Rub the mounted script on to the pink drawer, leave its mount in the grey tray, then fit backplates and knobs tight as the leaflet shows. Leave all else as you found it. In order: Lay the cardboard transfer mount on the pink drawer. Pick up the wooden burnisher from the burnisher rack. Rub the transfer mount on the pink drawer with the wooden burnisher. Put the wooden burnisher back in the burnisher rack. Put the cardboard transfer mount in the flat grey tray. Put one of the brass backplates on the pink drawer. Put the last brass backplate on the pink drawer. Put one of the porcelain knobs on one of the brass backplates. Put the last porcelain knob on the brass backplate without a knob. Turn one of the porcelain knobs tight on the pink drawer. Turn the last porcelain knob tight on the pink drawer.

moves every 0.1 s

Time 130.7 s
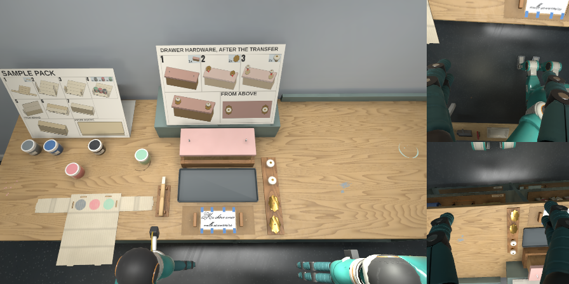C565 R574675243500600500400500502126t500425646i512574647m488574647e639652234 L468681247500600500600500499126t500575645i512426647m488426647e461659181

hold
R500497499 L500497499
R500491499e500491497 L500491499e500492499
R500483498e500482496 L500483499e500484498
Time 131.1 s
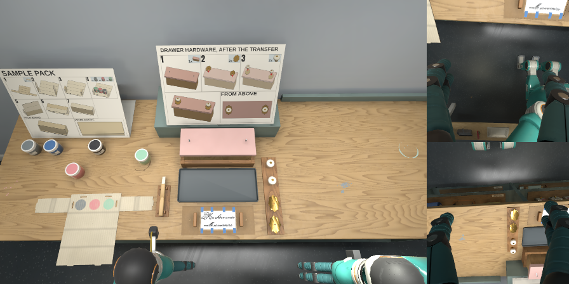C565 R574672242500600500400500502126t500425646i512574647m488574647e639650234 L468678246500600500600500499126t500575645i512426647m488426647e461657181

R500477498501500500500e500478495 L500477499501500500500e501478498
R500474500e497477494 L500473499e503476500
R500475501e498477494 L500475500e503477501
R500478501e499478495 L500478501e502478501
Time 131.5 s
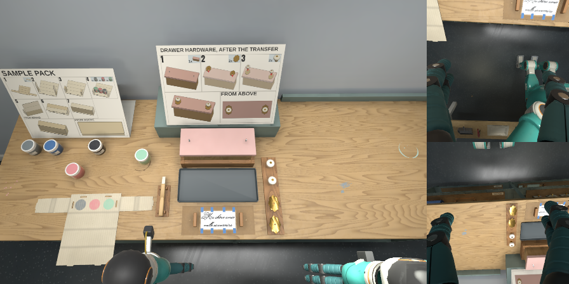C565 R574662242500600501400500502126t500425646i512574647m488574647e638640231 L468668246500600501600500499126t500575645i512426647m488426647e462647181

R500479500e500479495 L500480501e501479500
R500480500e500479496 L500480500e501479500
R500479500e500479496 L500479500e501479500
R500481501e500480497 L500481501e501480501
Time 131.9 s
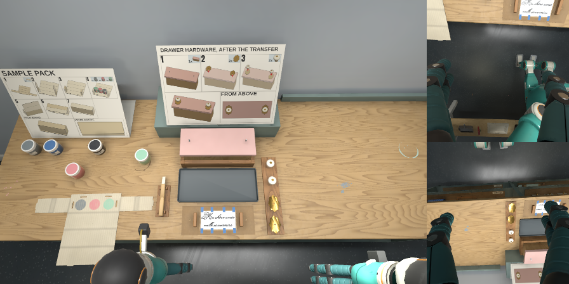C565 R574653242500600501400500502126t500425646i512574647m488574647e638631229 L468659246500600501600500499126t500575645i512426647m488426647e463638181

R500486502e502482498 L500486501e499482500
R500494502499500500500e502489500 L500494502499500500500e498489500
hold
hold
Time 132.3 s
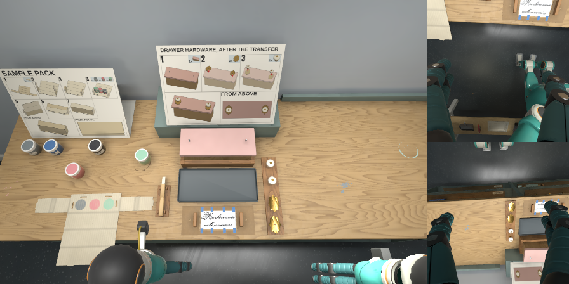C565 R574649243500600500400500502126t500425646i512574647m488574647e638626229 L468655247500600500600500499126t500575645i512426647m488426647e462633181

hold
hold
hold
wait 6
L499500500
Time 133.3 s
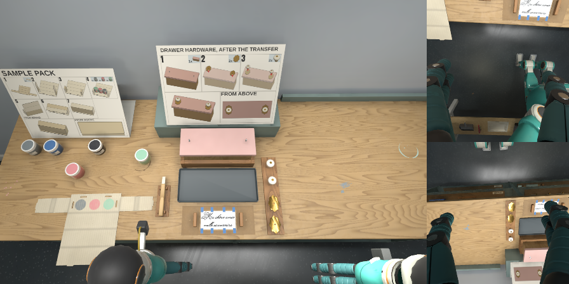C565 R574649242500600500400500502126t500425646i512574647m488574647e638626229 L468655247500600500600500499126t500575645i512426647m488426647e463633181

L497501500500499500500
L494503499501498500500
L491506499502497499500
L488508499502496499500e493506494
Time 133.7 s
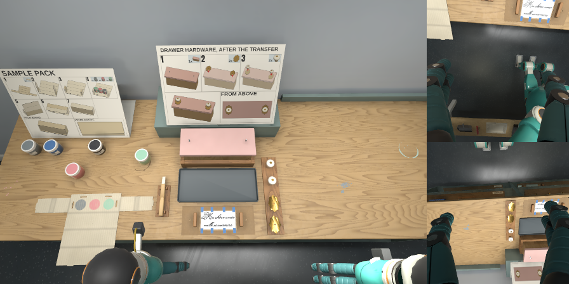C565 R574649242500600500400500502126t500425646i512574647m488574647e638626229 L466656246500600501600500501126t500575645i512426647m488426647e460635180

L485511499502495499500e493506493
L484513499502494499500e490510493
L482517500502494499500e488513493
L482520502503494498500e487515494
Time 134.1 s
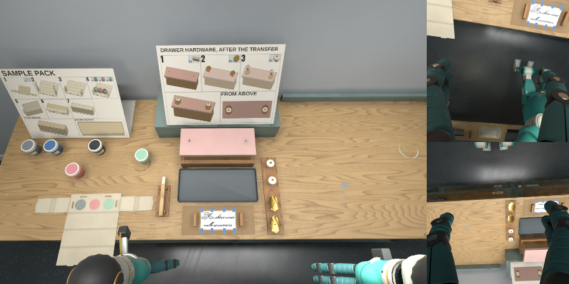C565 R574649242500600500400500502126t500425646i512574647m488574647e638626229 L459662246502600505600498510126t500575645i512426647m488426647e456639177

L483524504503493498500
L485526506502494498500
L487528508502495498500e485520500
L491531511502496498500e485523502
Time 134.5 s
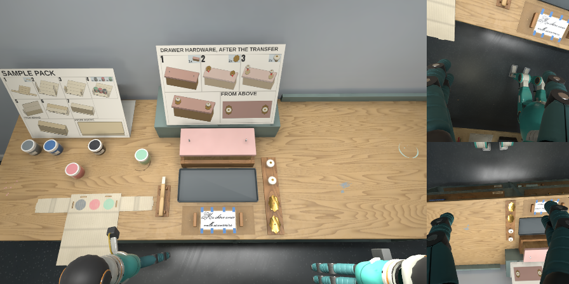C565 R574649242500600500400500502126t500425646i512574647m488574647e638626229 L453672248504600508598494517126t500575645i512426647m488426647e450647176

L496533514502497498500e487522504
L501533517502498499500e488522508
L507532520502500499500e490521511
L512531522502501499500e492520515
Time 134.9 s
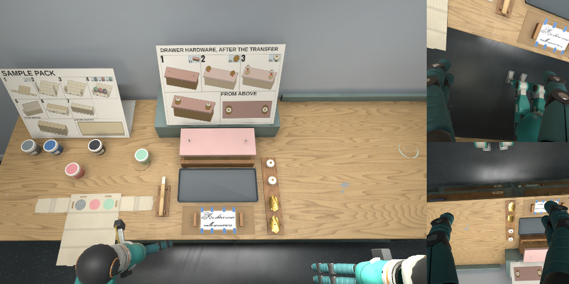C565 R574649242500600500400500502126t500425646i512574647m488574647e638626229 L452688256507599512597491521126t500575645i512426647m488426647e445657180

L516529523502502500500e494518516
L520525523502503501500e496514518
L524523523502504502500e498512519
L526519523503504502500
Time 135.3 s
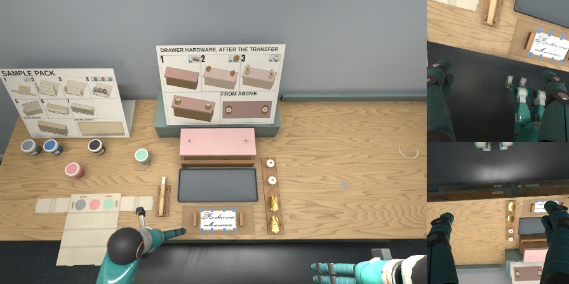C565 R574649242500600500400500502126t500425646i512574647m488574647e638626229 L461699266507599514598491516126t500575645i512426647m488426647e443663188

L527516521503505502500
L527512519504505502500e504503518
L527509517504505503500e504500516
L527506516504505503500e505498516
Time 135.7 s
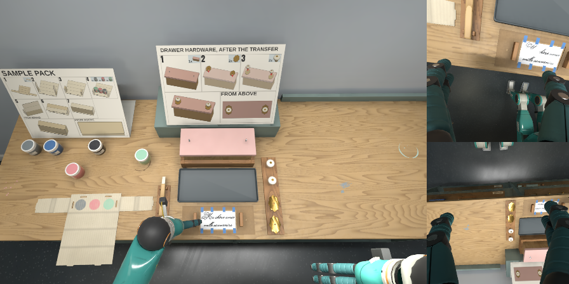C565 R574649242500600500400500502126t500425646i512574647m488574647e638626229 L473705275504598519599494509126t500575645i512426647m488426647e444666196

L525506514503505503500e505498515
L521503511503505503500e505496512
L517502508503504503500
L514501507503503502500
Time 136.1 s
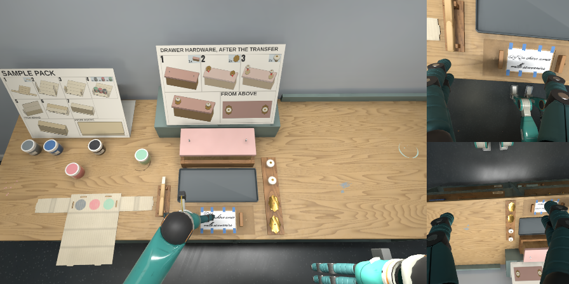C565 R574649242500600500400500502126t500425646i512574647m488574647e638626229 L481706279501597522600498502126t500575645i512426647m488426647e447664202

L511501505502502502500
L507501503501502501500
L504500501
L501500500
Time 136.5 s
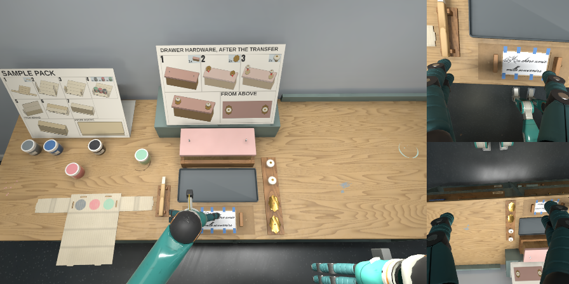C565 R574649242500600500400500502126t500425646i512574647m488574647e638626229 L486707281500597525600500499126t500575645i512426647m488426647e447664204

hold
hold
R493508505501500500500t500506500i500494500m500494500 L500502500t500493500i500507500m500507500
R485517511502500500500t500512500i500488500m500488500 L500505500t500488500i500512500m500512500
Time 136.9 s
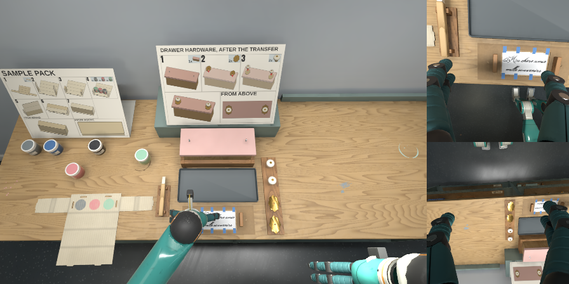C565 R572651244500600501400500502125t500428646i512570647m488570647e638627229 L486707281500597525600500499124t500571646i512430647m488430647e447664204

R477525517503500500500t500511500i500489500m500489500 L499507500t500489500i500512500m500512500
R473529520503500500500t500509499i500490499m500490499 L499507501t500491500i500511500m500511500
R469533522505500500500t500507500i500489500m500489500 L500507500t500493500i500511500m500511500
R468535523506500500500t500506500i500489500m500489500e477512507 L501508500t500494500i500511500m500511500
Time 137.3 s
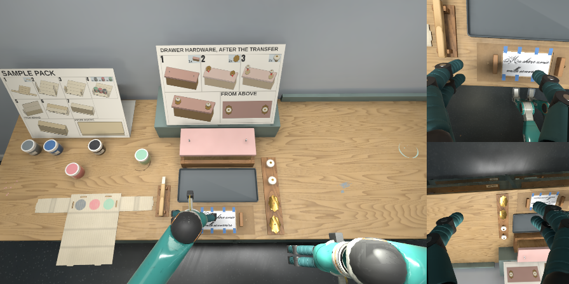C565 R562662252500600506400500502101t500440646i512557647m488557647e630632234 L486710281500597525600500499100t500560646i512443647m488443647e447665204

R467537524506500501500t500506500i500488500m500488500e476513507 L500510500t500494500i500511500m500511500e500498498
R468537524506500501500t500507500i500489500m500489500e476515507 L499510500t500494500i500511500m500511500
R468539524507499500500t500507500i500489500m500489500e474517506 L499509500t500493500i500511500m500511500
R468538523507500500500t500508500i500488500m500488500e473518505 L499509500t500492500i500511500m500511500
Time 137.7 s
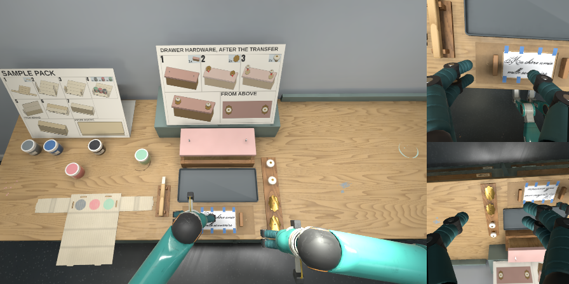C565 R546681264501599516400501501077t500449646i512542647m488542647e618638237 L485715281500597525600500499077t500552646i512458647m488458647e447665203

R467538522506500501500t500508500i500488500m500488500e472520504 L499508501t500491500i500512500m500512500
R468539522506500501500t500509500i500488500m500488500e471521502 L500508501t500491500i500512500m500512500
R470542521505500500500t500509500i500489500m500489500e471524501 L500508500t500491500i500511500m500511500
R473542519505500500500t500509500i500495500m500495500e474525501 L500507500t500491500i500506500m500506500
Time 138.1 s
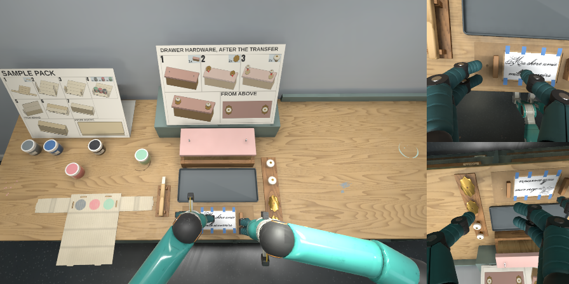C565 R533698274501597523400501502053t500459646i512529647m488529647e605648238 L485718282500597525600500499053t500541646i512471647m488471647e447665203

R478541515t500512500i500496500m500496500e480525501 L500506500t500489500i500504500m500504500
R485541511t500512500e485524503 L501505500t500488500
R492538507t500503499i500495499m500495499e494519504 L501505500t500497499i500505499m500505499
R497532504t500511497i500489497m500489497 L500505500t500489496i500511497m500511497
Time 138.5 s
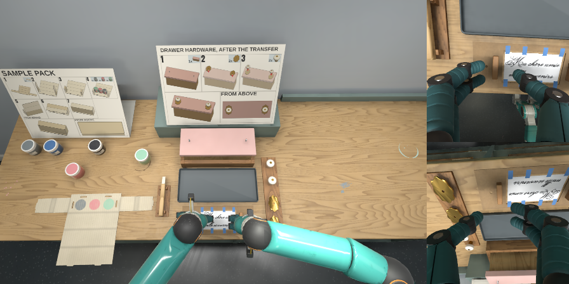C565 R527715278501597525400500502039t500469645i512525646m488525646e598658239 L486721282500597525600500499039t500531646i512475647m488475647e447666203

R500526501t500505499i500497499m500497499 L500505500t500495499i500503499m500503499
R500520500t500512498i500494499m500494499 L500504500t500488498i500505499m500505499
R500511500t500498501i500506501m500506501 Lt500501502i500494502m500494502
Li500495501m500495501
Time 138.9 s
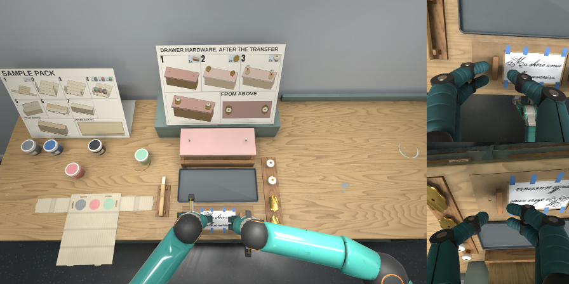C565 R527723278501597525400500502028t500477644i512522646m488522646e598662241 L485722282500597525600500499028t500523645i512478646m488478646e447666203

Ri500506501m500506501
Rt500498501
R500500500 L499501500t500501500i500499500m500499500
R499505501 L498505501500499500500
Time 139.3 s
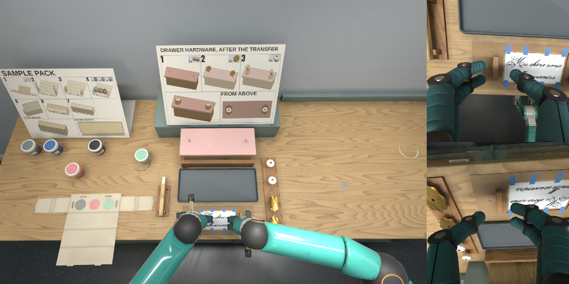C565 R527723278500597525400500502036t500473646i512526646m488526646e598662241 L485722282500597525600500499035t500527646i512474646m488474646e447666203

R497511502 L496510500
R497514502 L496514500
R497515501500499501500 L497515500
R498515500 L499515499
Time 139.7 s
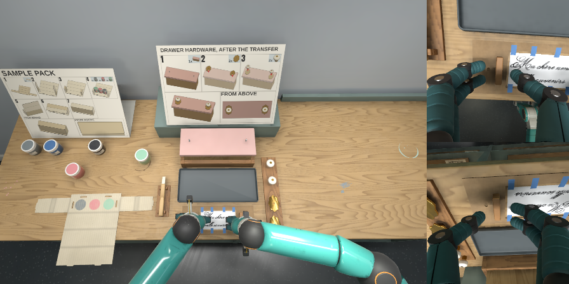C565 R526729279499597525400499501036t500473646i512526646m488526646e597666241 L484728282500597525600500500035t500527646i512474646m488474646e446667203

R499514500 L501513499
R499513500 L500512499
R500512500t500505500i500497500m500497500 L500511500t500495500i500504500m500504500
R500508500t500512500i500489500m500489500 L500509500t500488500i500512500m500512500
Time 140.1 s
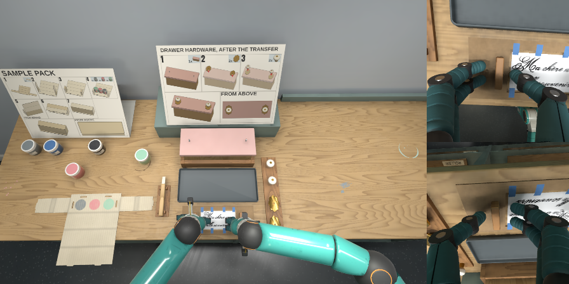C565 R525734279499597525400499501032t500475646i512525646m488525646e597669242 L484733281500597525600500500031t500524646i512476646m488476646e446668203

R500504501t500512500i500489500m500489500 L500505501t500488500
R500502500t500511500i500489500m500489500 L500502501t500489500i500512500m500512500
R500501500t500506500i500495500m500495500 Lt500493497i500505498m500505498
Rt500500499i500495500m500495500 Lt500483492i500513495m500513495
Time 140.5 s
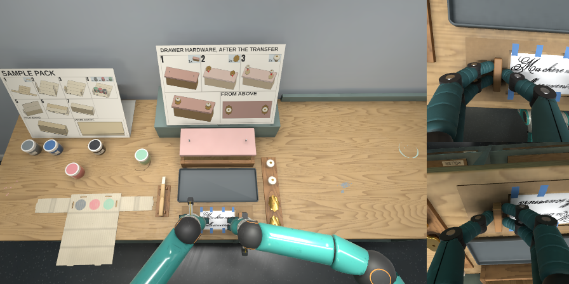C565 R526735279499597525400499501011t500486646i512514646m488514646e597670242 L484734282500597525600500500009t500513645i512487646m488487646e446668203

Rt500504498i500499499m500499499 Lt500476486i500518491m500519491
Rt500512495i500493497m500493497 Lt500482491i500514494m500515494
Rt500520491i500488495m500488495 Lt500483492
R500499500t500527485i500481491m500481491 L501498500
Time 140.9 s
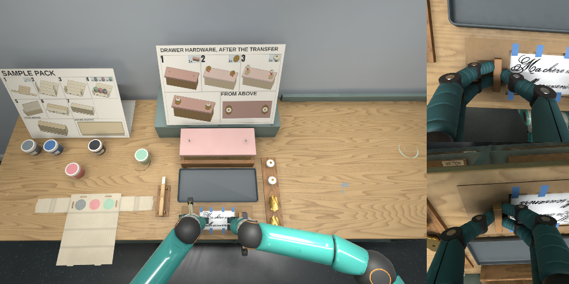C565 R525735279499597525400499501007t500488645i512512646m488512646e597670242 L484734282500597525600500500006t500511644i512488646m488488646e446669203

R500490500t500527485i500480491m500480491 L501490500t500482491i500515494m500515494
R500479500t500527484i500480490e498485496 L500479499
R500467500e499480494 L500467499t500479489i500517492m500517492
R500457500t500526485 L501458500t500480490i500517493m500517493
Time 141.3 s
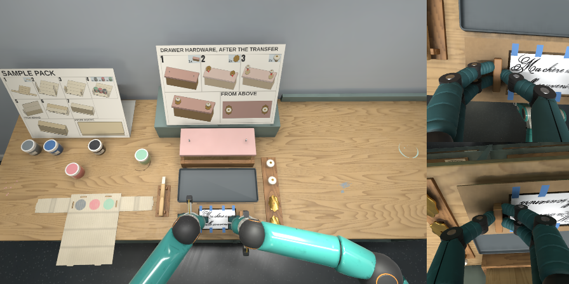C565 R526724279499597525400499501006t500489645i512512645m488512646e597664241 L484724281500597525600500500006t500511644i512488646m488488646e446667202

R504452502 L504453501t500483492i500514494m500514494
R511452505 L510452504t500481490i500516493m500516493
R523459510 L521459509t500478488i500519492m500518492
R534467515 L532468515500500500500t500483491i500514494m500514494e516489528
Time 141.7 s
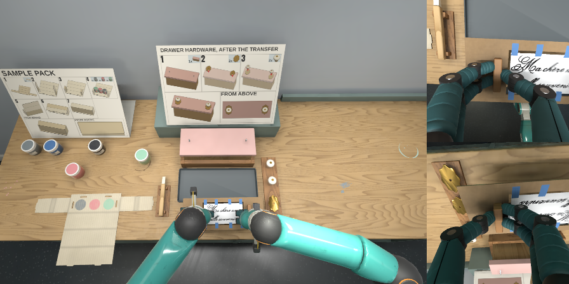C565 R532705282499597525400499501006t500489645i512512645m488512646e601656240 L490705284500597525600500500006t500511644i512488646m488488646e449664207

R542479518 L540479520
R545489519500501499500m500479490e541490510 L544488522
R548495519e542492509 L545495522t500480490i500516493m500516493
R549495520e543495508 L546496521t500477488i500518492m500518492
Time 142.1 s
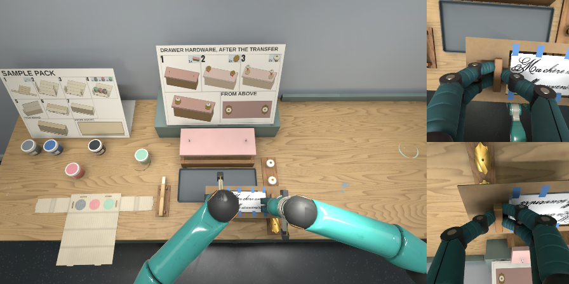C565 R552700290500597525400499501006t500489645i512512646m488512646e618651244 L510700293500597525600500499006t500512644i512489646m488488646e459661222

R549496521e541499507 L546497520t500475486i500519491m500520491
R548497521e539499504 L545497520
R546497520 L543497520
R543497518 L541497520
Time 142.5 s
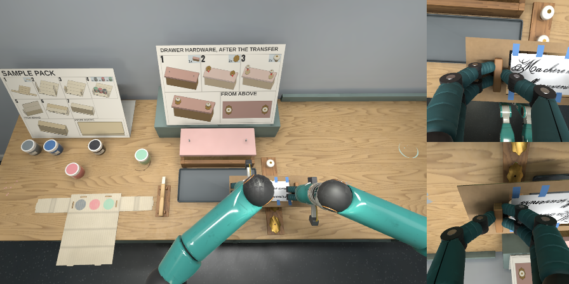C565 R572698298500597525400499501006t500489645i512512646m488512646e635650246 L530698301500597525600500499006t500512644i512489645m488489646e474659236

R537497516 L536497517
R531498514 L529497514
R524498511 L522499511
R518498509 L517500508
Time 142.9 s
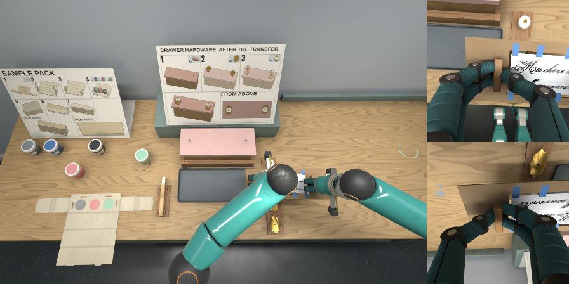C565 R584697303500597525400499501006t500489645i512512646m488512646e645651246 L542697306500597525600500499006t500511644i512489645m488489646e487658243

R510499505 L508500505
L502500502t500477488i500518492m500518492
Lt500476487m500518491
Lt500475486i500519491m500520491
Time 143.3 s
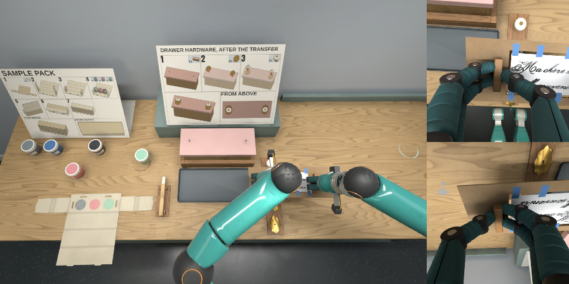C565 R586697304500597525400500501006t500489645i512512646m488512646e646652246 L544697307500597525600500500006t500512644i512489646m488489646e490658244

hold
B502503500
B505507500
R499500501500500500500 B508512500
R499501501 B512517500
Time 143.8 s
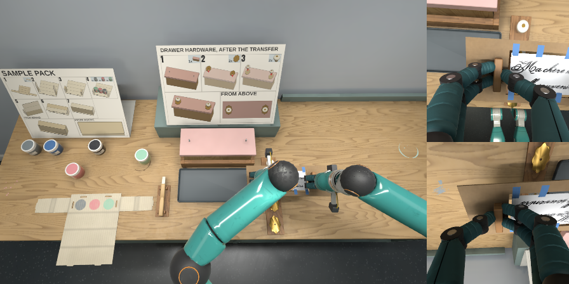C565 R583697306500597525400499501006t500489645i512512646m488512646e644652248 L541697309500597525600500500006t500511644i512489646m488489646e487658246

B515522500
B517525500
B520529500
B522532500
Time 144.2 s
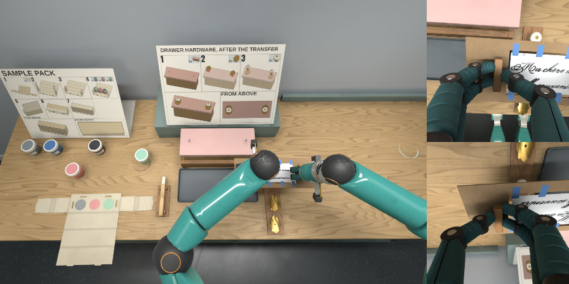C565 R573697313500597525400499501006t500489645i512512646m488512646e633652255 L531697316500597525600500500006t500512644i512489646m488489646e476658254

B523534500
B524536500
B525536500
B526537500
